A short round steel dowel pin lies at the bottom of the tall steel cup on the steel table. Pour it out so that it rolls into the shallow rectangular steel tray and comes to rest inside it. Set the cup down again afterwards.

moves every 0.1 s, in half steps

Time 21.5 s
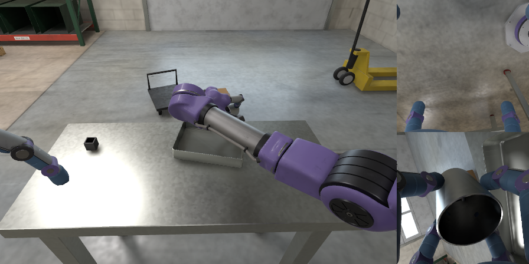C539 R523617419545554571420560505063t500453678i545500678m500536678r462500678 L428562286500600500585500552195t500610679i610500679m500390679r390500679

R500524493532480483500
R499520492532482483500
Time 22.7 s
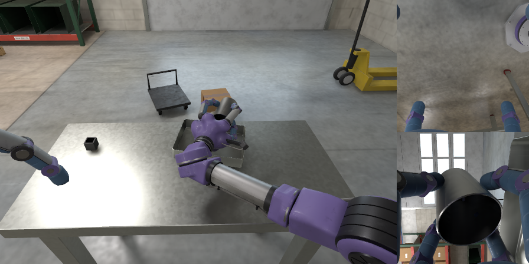C539 R522615415538502592434571525063t500453678i545500678m500536678r462500678 L428562286500600500585500552195t500610679i610500679m500390679r390500679

R497484493517500493500
R497482493519500494500
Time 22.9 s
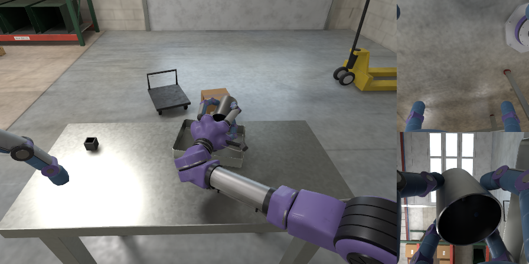C539 R521613414538496592436571530063t500453678i545500678m500536678r462500678 L428562286500600500585500552195t500610679i610500679m500390679r390500679

R497480493519500494500
R497480493517500493500
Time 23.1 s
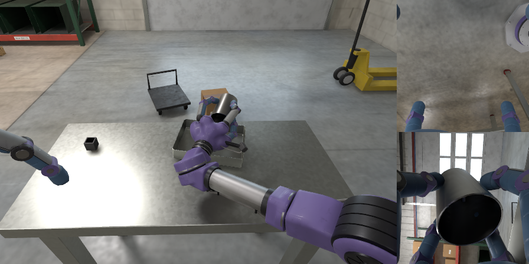C539 R521611414538488592438570535063t500453678i545500678m500536678r462500678 L428562286500600500585500552195t500610679i610500679m500390679r390500679

R497480493517500493500
R497482493515500493500
